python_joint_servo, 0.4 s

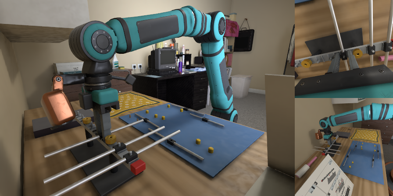R joints 9 25 77 0 77 2, 893 -126 107, 0 0 -100, 19 98 0, 26. Base. Camera 1112 200 303, -75 -60 -27, -62 79 -3
arm.servo_j([0.150, 0.437, 1.351, -0.002, 1.349, 0.044])
arm.gripper.move(0.026)
base.move(0.000, 0.000, 0.000)

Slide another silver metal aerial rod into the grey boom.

arm.servo_j([0.150, 0.434, 1.338, -0.001, 1.365, 0.044])
